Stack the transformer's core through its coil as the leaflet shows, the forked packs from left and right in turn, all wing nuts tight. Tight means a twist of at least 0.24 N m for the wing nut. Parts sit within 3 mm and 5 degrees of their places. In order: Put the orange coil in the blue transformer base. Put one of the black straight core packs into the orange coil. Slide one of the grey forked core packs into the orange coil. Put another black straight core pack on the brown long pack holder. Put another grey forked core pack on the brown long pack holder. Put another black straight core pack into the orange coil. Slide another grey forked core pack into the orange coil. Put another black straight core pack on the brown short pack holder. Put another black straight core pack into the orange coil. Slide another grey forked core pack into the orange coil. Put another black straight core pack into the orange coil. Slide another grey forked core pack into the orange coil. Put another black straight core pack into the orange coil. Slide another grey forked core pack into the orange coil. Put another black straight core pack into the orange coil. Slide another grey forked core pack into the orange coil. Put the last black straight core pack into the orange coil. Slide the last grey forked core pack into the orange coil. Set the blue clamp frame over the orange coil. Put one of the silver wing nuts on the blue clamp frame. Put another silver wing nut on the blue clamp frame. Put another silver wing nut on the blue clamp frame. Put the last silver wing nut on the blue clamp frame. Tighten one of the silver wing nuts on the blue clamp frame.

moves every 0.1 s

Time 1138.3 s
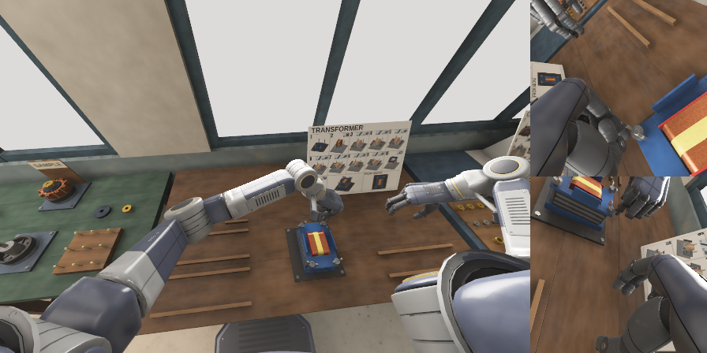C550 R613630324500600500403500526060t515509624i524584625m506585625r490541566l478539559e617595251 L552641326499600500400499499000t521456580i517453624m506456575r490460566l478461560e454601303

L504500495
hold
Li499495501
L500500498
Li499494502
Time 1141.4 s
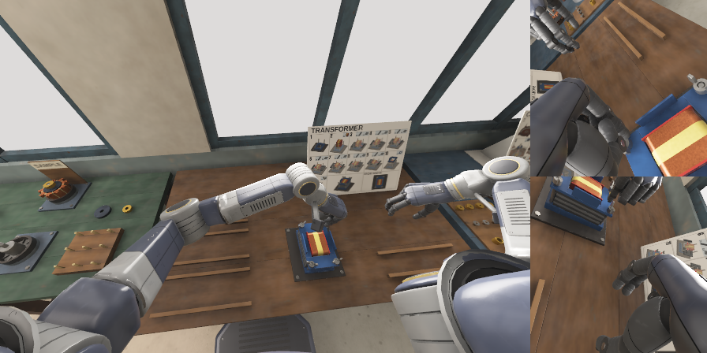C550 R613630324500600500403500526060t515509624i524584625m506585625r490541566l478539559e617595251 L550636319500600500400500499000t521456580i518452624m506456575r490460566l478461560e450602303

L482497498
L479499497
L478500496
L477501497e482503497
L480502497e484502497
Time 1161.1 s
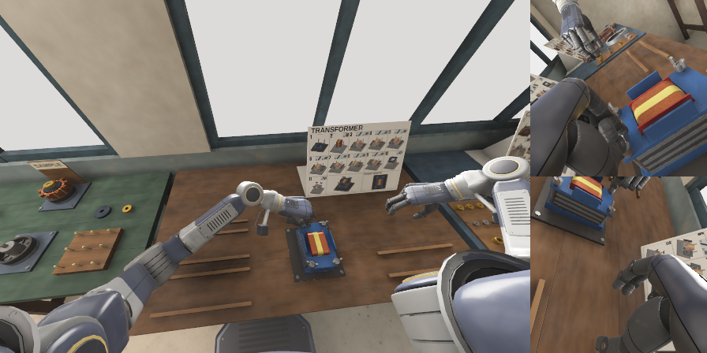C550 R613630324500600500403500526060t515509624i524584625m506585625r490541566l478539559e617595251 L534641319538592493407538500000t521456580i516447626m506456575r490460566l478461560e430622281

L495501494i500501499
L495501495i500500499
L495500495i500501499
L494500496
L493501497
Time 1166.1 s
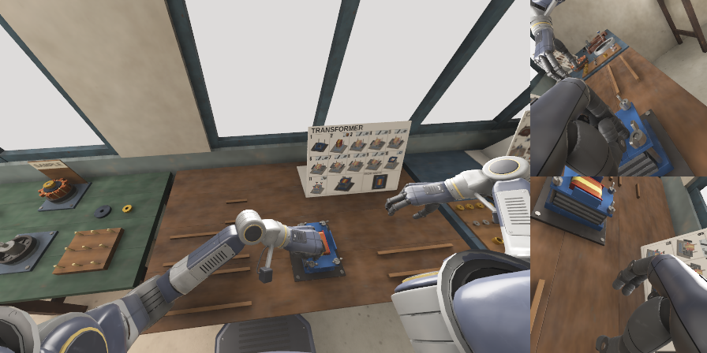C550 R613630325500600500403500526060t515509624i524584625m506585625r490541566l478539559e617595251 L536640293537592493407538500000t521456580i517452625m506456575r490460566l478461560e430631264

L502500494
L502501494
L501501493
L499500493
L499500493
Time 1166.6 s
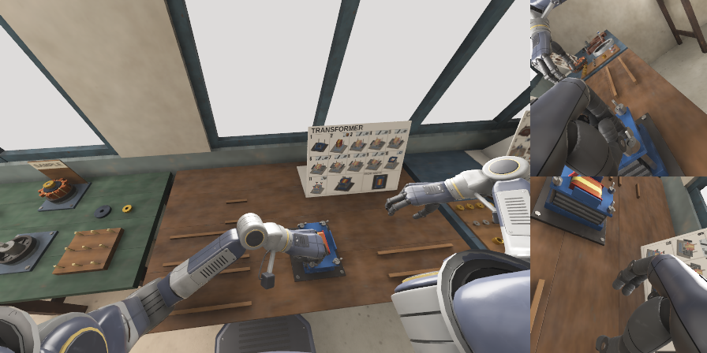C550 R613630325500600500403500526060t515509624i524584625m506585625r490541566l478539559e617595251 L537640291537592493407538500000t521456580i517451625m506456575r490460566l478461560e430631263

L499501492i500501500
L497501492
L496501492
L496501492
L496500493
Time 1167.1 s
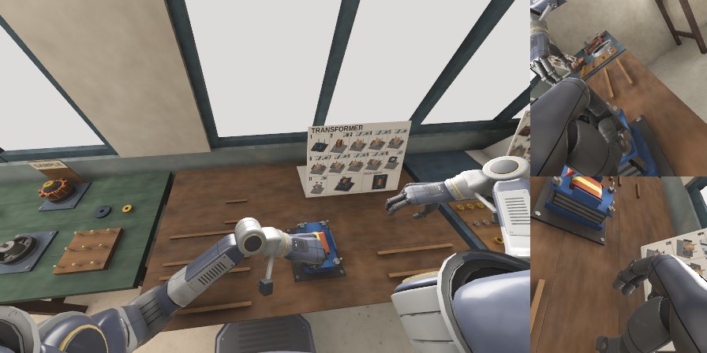C550 R613630324500600500403500526060t515509624i524584625m506585625r490541566l478539559e617595251 L536640288538592493407538500000t521456580i517450625m506456575r490460566l478461560e431632259

L495501494
L494501495
L493500496i501504499
L493500497
L493501498i501505498
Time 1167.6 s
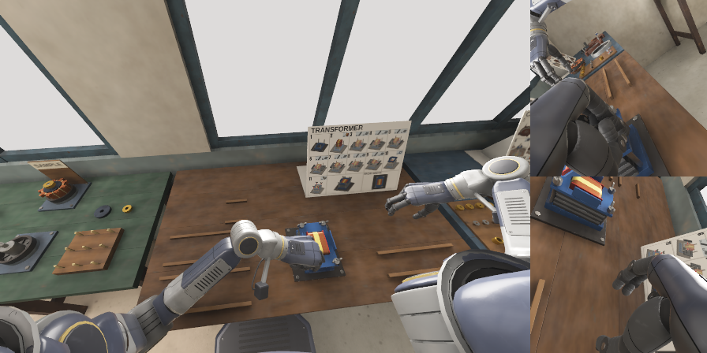C550 R613630325500600500403500526060t515509624i524584625m506585625r490541566l478539559e617595251 L534640286538592493407538500000t521456580i517449625m506456575r490460566l478461560e431634254

L492501500i501506498e497499497
L493501501i501506498e496499499
L494501503i500502499e497499502
L495501504i500502499e497499504
L495501504e497499505
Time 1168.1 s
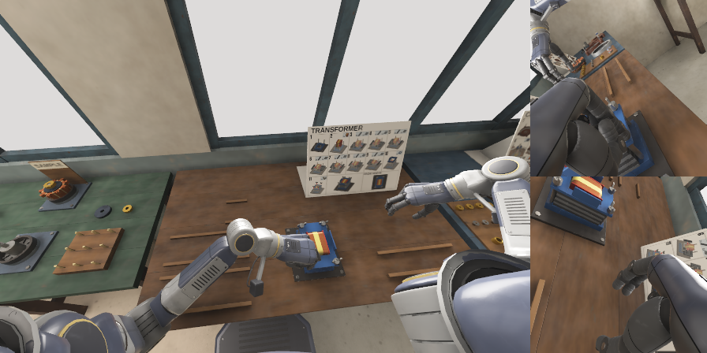C549 R614629322500600500403500525060t515509624i524584625m506585625r490541566l478539559e619594249 L533639285538592493407538500000t521456580i518455624m506456575r490460566l478461560e432632250

L496501505e497499506
L497501505e497498507
L498502505e497498508
L499502506501499500500e497498508
L500501506
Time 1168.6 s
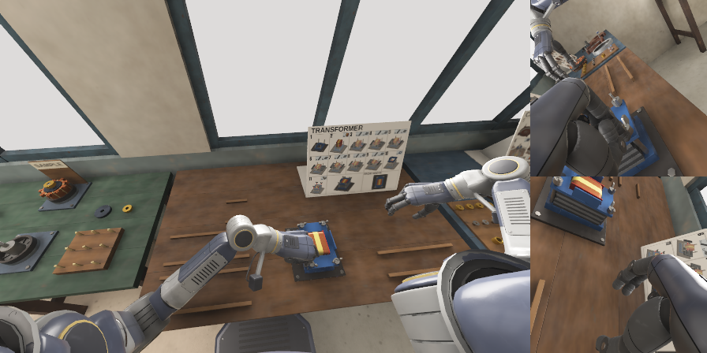C550 R613630325500600500403500526060t515509624i524584625m506585625r490541566l478539559e617596252 L531641291537593494407537500000t521457580i518456623m506456575r490460566l478461560e429633256

L501501506i499499500
L502501506i499498501
L502501506i499497501
L503501505
L505500502i499496501
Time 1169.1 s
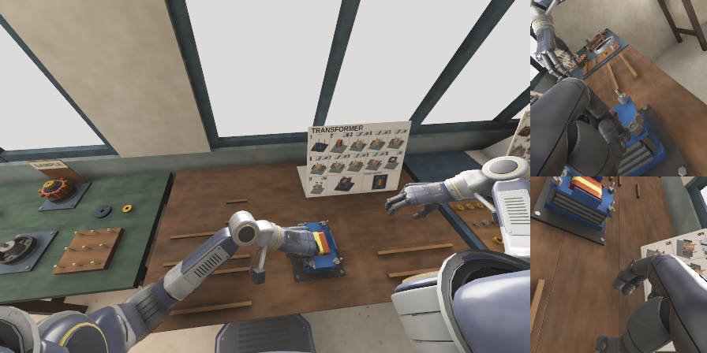C550 R613630325500600500403500526060t515509624i524584625m506585625r490541566l478539559e617595251 L532641294537593494407537500000t521457580i518457623m506456575r490460566l478461560e429632260

L505500501i498493502
L505500501
L505500500i498491503
L506500498i498491503
L506500498i498493502
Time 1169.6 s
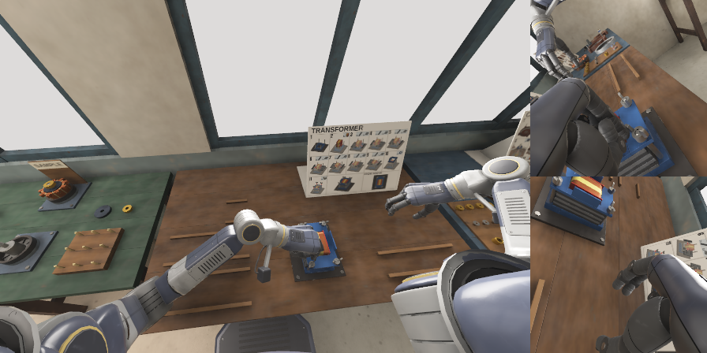C550 R613630325500600500403500526060t515509624i524584625m506585625r490541566l478539559e617595251 L535641294537593494407537500000t521456580i517452625m506456575r490460566l478461560e429631264

L505501496i499495501
L503501494
L502501493
L502501493i499498501
L501501492
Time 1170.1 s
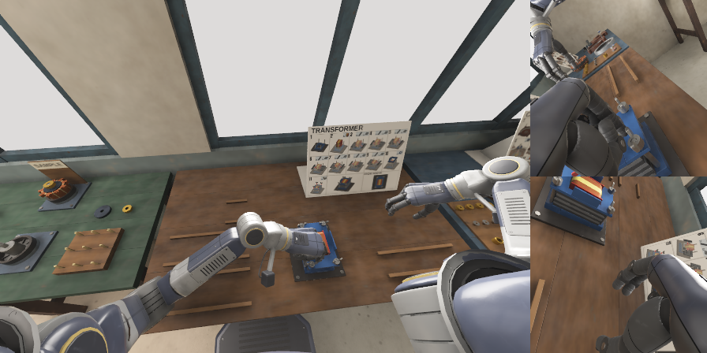C550 R613630325500600500403500526060t515509624i524584625m506585625r490541566l478539559e617595251 L537641292537593494407537499000t521456580i516447626m506456575r490460566l478461560e430631264

L500500492i500501500
L499501493
L498501493i500505499
L497501493i501505498
L496501494i501507498
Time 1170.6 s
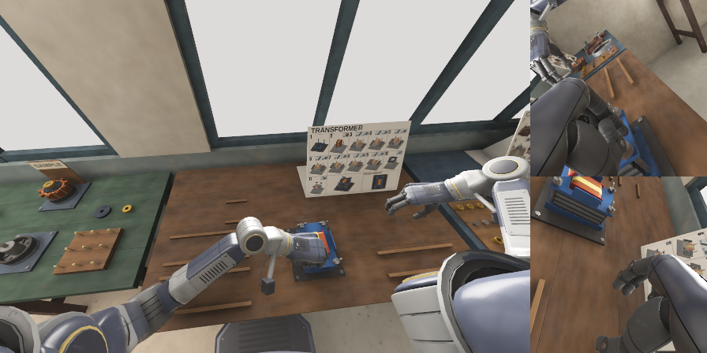C550 R613630325500600500403500526060t515509624i524584625m506585625r490541566l478539559e617596251 L537641288537593494407537500000t521456580i517449625m506456575r490460566l478461560e431632260

L495500495500500500500i501507498
L495501495i501507498
L495502495i500501500
L495501495
L494501496
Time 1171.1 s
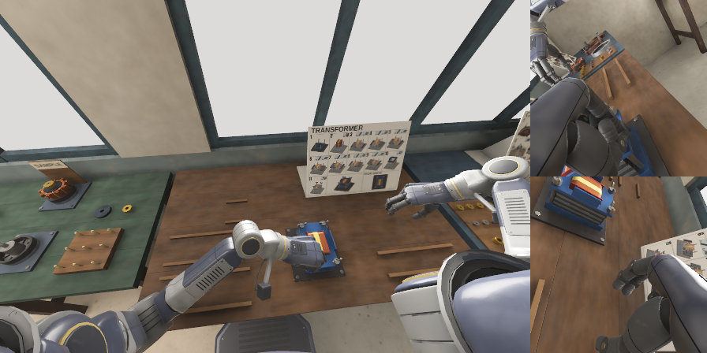C550 R613630325500600500403500526060t515509624i524584625m506585625r490541566l478539559e617595251 L535641286537593494407537500000t521456580i517454624m506456575r490460566l478461560e431633255

L494501498
L494501499
L493501499
L494501500
L495501502
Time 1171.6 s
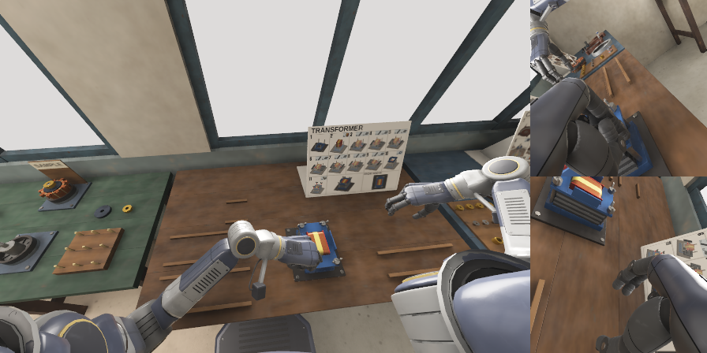C550 R613630325500600500403500526060t515509624i524584625m506585625r490541566l478539559e617595251 L532641287537592494407538500000t521456580i517454624m506456575r490460566l478461560e431634252

L495501503
L495501504
L496501504
L497502504
L498502505i500498501
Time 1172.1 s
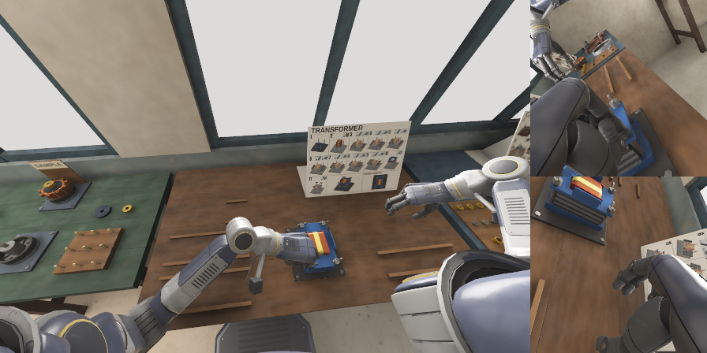C550 R613630325500600500403500526060t515509624i524584625m506585625r490541566l478539559e617595251 L531641289537592493407537500000t521456580i517454624m506456575r490460566l478461560e430634253

L499501506
L499502506
L500502507i499497501
L502502508
L503502507
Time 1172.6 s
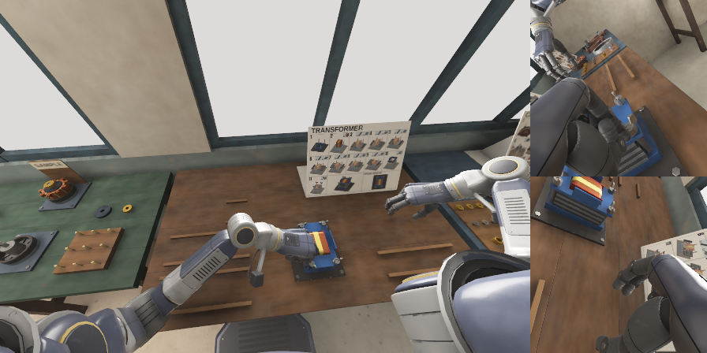C549 R613630325500600500403500526060t515509624i524584625m506585625r490541566l478539559e617595252 L531641292537593493407537500000t521456580i518456623m506456575r490460566l478461560e429632258

L503501505i498494502
L504501503i498493502
L505500502
L505500502i498492502
L504500501i498493502
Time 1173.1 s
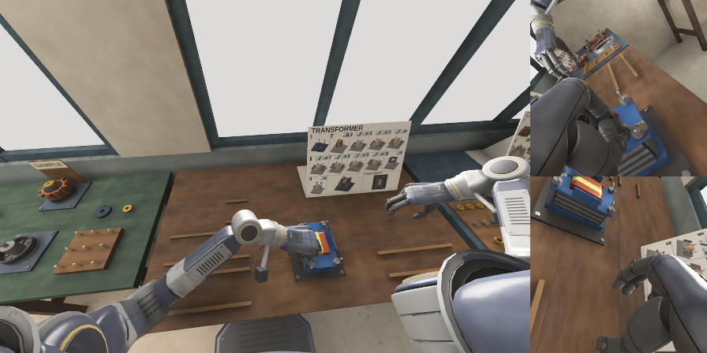C550 R613630325500600500403500526060t515509624i524584625m506585625r490541566l478539559e617595251 L534641294537593493407537500000t521456580i518455624m506456575r490460566l478461560e429631262

hold
Li498493502
Li498492502
hold
L500502497i498492502
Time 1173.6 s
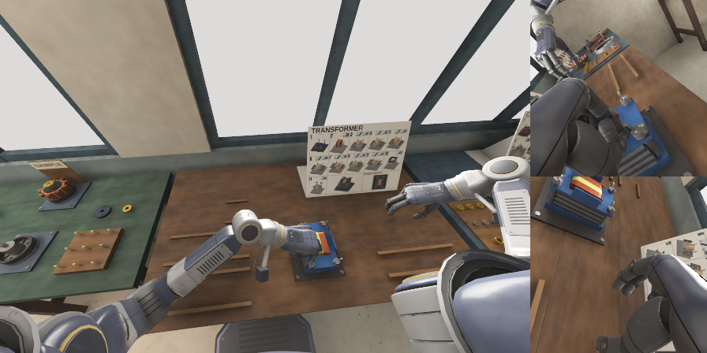C550 R613630325500600500403500526060t515509624i524584625m506585625r490541566l478539559e617595251 L534641294537593494407537500000t521456580i517453624m506456575r490460566l478461560e429631262

L502502496500500499500i498492502
L503502495i498492502
L503502494
L503501493
L503501492
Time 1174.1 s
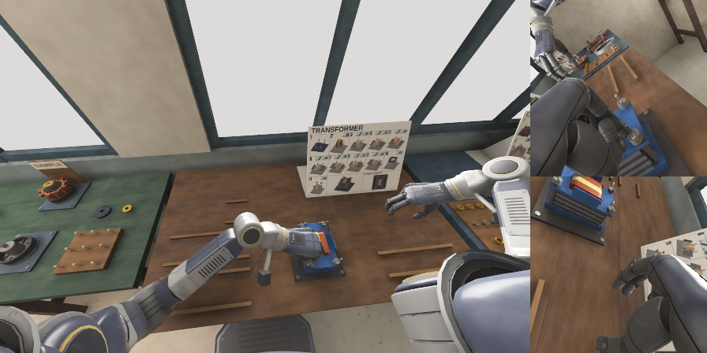C550 R613630325500600500403500526060t515509624i524584625m506585625r490541566l478539559e617595251 L536641292538592494408538499000t521456580i517450625m506456575r490460566l478461560e430632261

L502501491
L500501491i499496501
L500501491
L499501491i499499500
L497501491
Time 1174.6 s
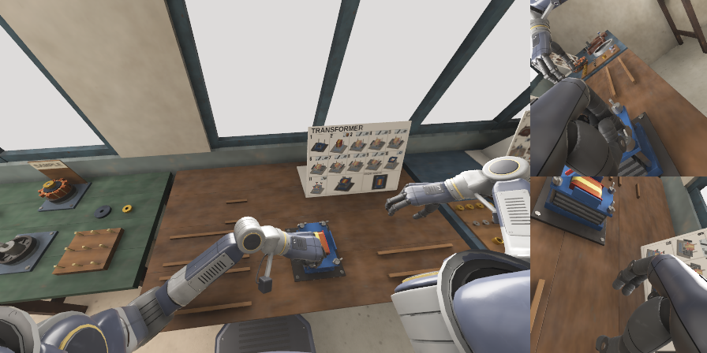C550 R613630324500600500403500526060t515509624i524584625m506585625r490541566l478539559e617595251 L536641289538592494408538499000t521456580i516447626m506456575r490460566l478461560e431633258

L496501491i500501500
L496501492
L495502493i500502499
L494502494i500502499
L493502495i500504499
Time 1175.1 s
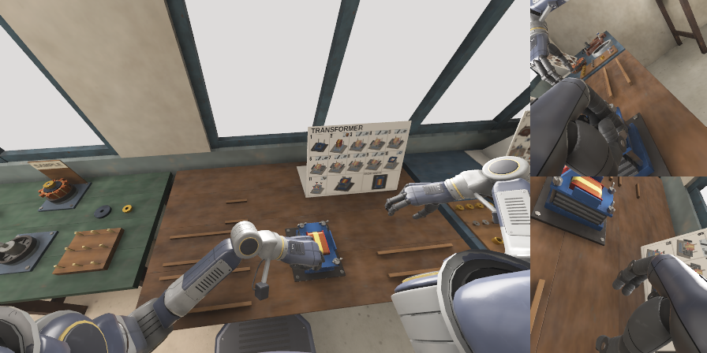C550 R613630325500600500403500526060t515509624i524584625m506585625r490541566l478539559e617595251 L534641287538592494408538500000t521456580i516445626m506456575r490460566l478461560e432634252

L493501496i501506498
L493501497
L493501499i501507498e497500499
L492501500i501507498
L492501502i501507498
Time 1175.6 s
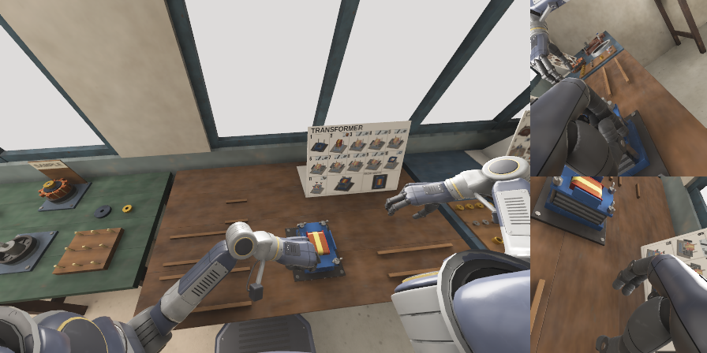C550 R613630325500600500403500526060t515509624i524584625m506585625r490541566l478539559e617595251 L531641286538592493408538500000t521456580i517449625m506456575r490460566l478461560e432635249

L493501503
L494501504i501507498
L495501504i501507498
L497501504i501504499
L498501504i500502499
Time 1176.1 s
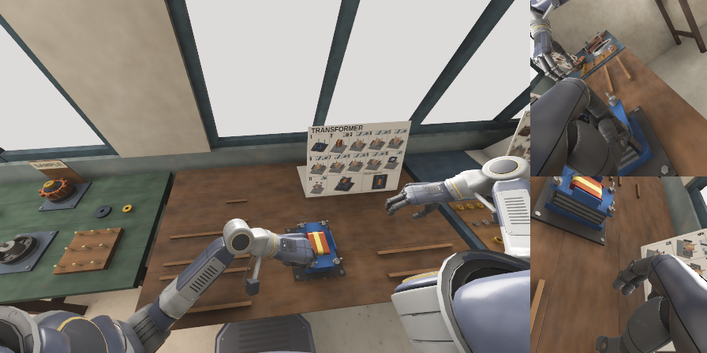C550 R613630325500600500403500526060t515509624i524584625m506585625r490541566l478539559e617595251 L529641289538592493407538500000t521456580i518456623m506456575r490460566l478461560e431634250

L498502505
L499501506i499499500
L500501505i499498501
L501501503i499496502
L502501503
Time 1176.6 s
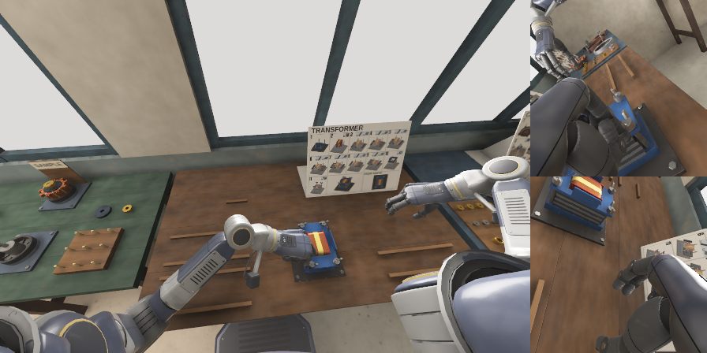C550 R613630325500600500403500526060t515509624i524584625m506585625r490541566l478539559e617595251 L530641292538592493407538500000t521456580i518458622m506456575r490460566l478461560e429633254

L503500504i499496502
L504501504i499493503
L505501503i498491503
L506500501i499493503
L506500499i499492503
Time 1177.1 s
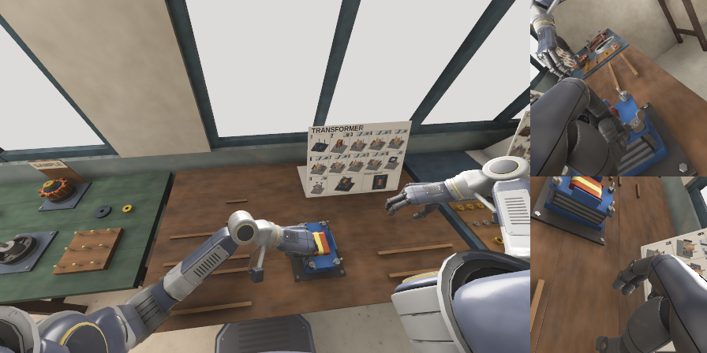C550 R613630325500600500403500526060t515509624i524584625m506585625r490541566l478539559e618595251 L532641294538592493407538500000t521456580i518455624m506456575r490460566l478461560e429632259

hold
L501501498i498492503
hold
Li498492502
hold
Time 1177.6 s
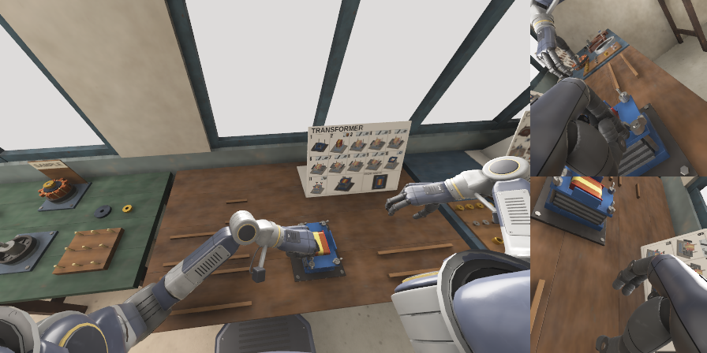C550 R613630325500600500403500526060t515509624i524584625m506585625r490541566l478539559e617595251 L532641294538592494407538500000t521456580i517452624m506456575r490460566l478461560e429632260

L503500498
L505500497i498492502
L506500497
L506500498
L506501497
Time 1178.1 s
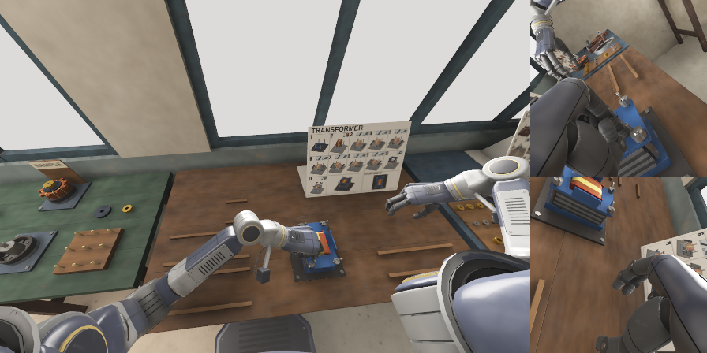C550 R613630325500600500403500526060t515509624i524584625m506585625r490541566l478539559e617595251 L535641294538592494407538500000t521456580i517450625m506456575r490460566l478461560e430631262

L504501496
L503501495i499495501
L503501494
L503501493i499496501
L501500492
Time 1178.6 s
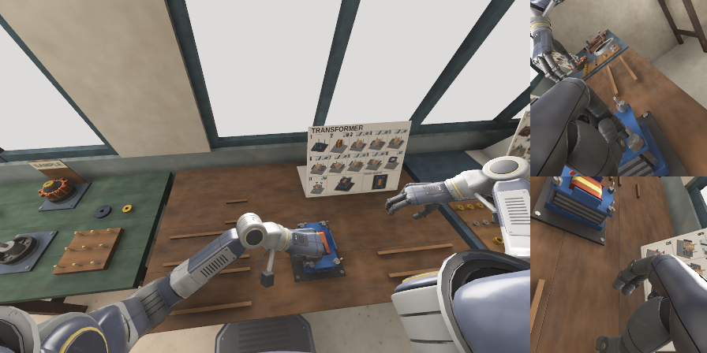C550 R613630325500600500403500526060t515509624i524584625m506585625r490541566l478539559e617595251 L537641292538592494407538500000t521456580i517450625m506456575r490460566l478461560e430631262

L500500492
L500501493i499497501
L499501493i500499500
L497501493
L496501493i500503499
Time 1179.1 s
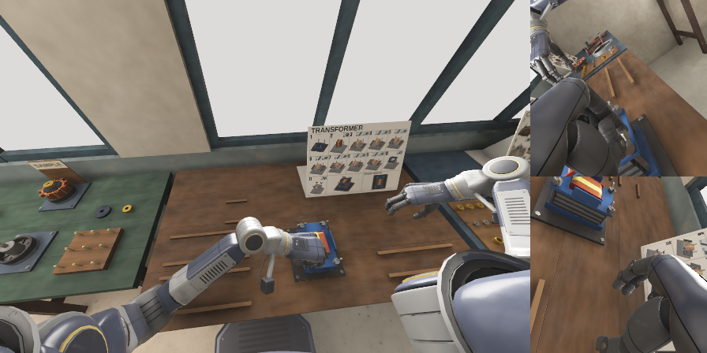C550 R613630325500600500403500526060t515509624i524584625m506585625r490541566l478539559e617595251 L537641289538592493408538500000t521456580i516445626m506456575r490460566l478461560e431632259

L496501493i501505499
L495501494
L495501495i501507498
L494501496
L494501496i500504499
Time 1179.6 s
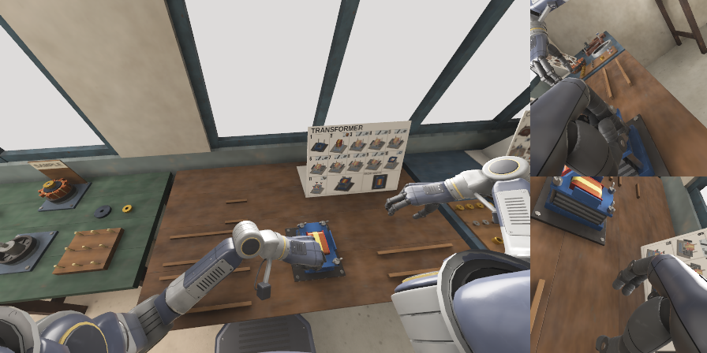C550 R613630325500600500403500526060t515509624i524584625m506585625r490541566l478539559e617595251 L535641287538592493408538500000t521456580i517449626m506456575r490460566l478461560e431634254

L493501497i500504499
L493501498
L493501498i501506498
L493500500
L494501502i501506498
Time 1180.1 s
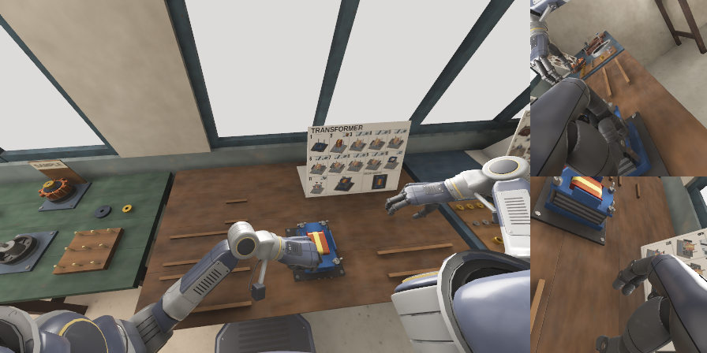C550 R613630325500600500403500526060t515509624i524584625m506585625r490541566l478539559e617595251 L532641286538592493408538500000t521456580i517450625m506456575r490460566l478461560e432634250

L494501503i501506498
L494501504i501504499
L495501505i501506498
L496501506
L499501499500500500500i500506498
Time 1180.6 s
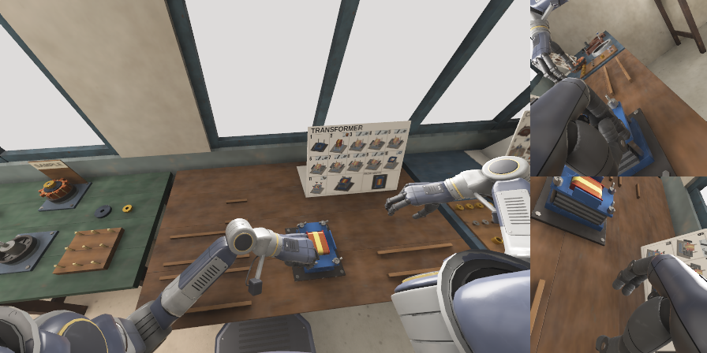C549 R613630325500600500403500526060t515509624i524584625m506585625r490541566l478539559e617595252 L531641289538592493407538500000t521456580i518454624m506456575r490460566l478461560e431634252

Li500502499
Li500499500
hold
Li499496501
hold
hold
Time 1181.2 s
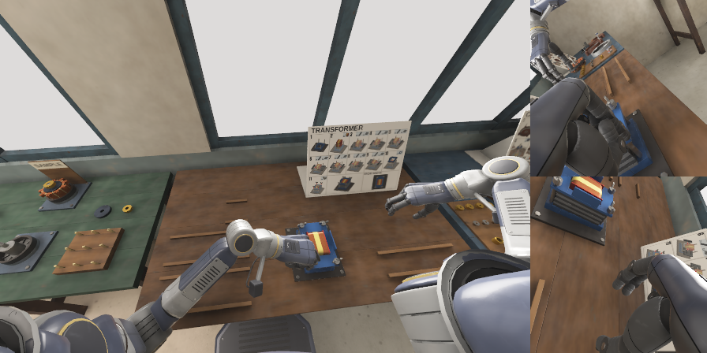C550 R613630325500600500403500526060t515509624i524584625m506585625r490541566l478539559e617595251 L531641287538592493407538500000t521456580i518455624m506456575r490460566l478461560e431634251

L497501500500499500500i500498501
L496502502
L497502503
L497502504501500501500i500499500
L498501505i499499500
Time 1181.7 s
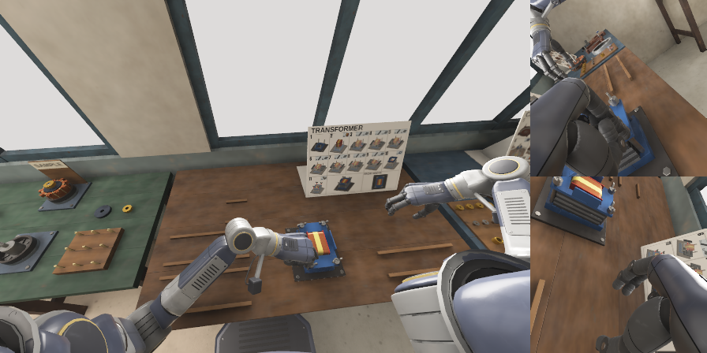C550 R613630325500600500403500526060t515509624i524584625m506585625r490541566l478539559e617595251 L530642289537593494407537500000t521456580i518454624m506456575r490460566l478461560e431634252

L498501506
L499501506
L500501506
L501501505
L502501505
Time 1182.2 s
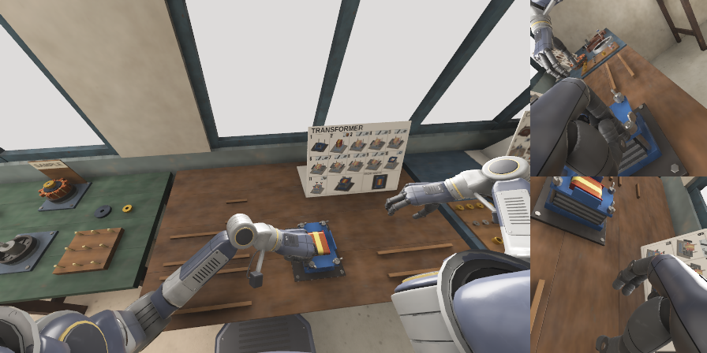C550 R613630325500600500403500526060t515509624i524584625m506585625r490541566l478539559e617595251 L531642292537593494407537500000t521456580i518455623m506456575r490460566l478461560e430633256

L502501505
L503501503i499496501
L504500502
L505501501
L504501501i499495502
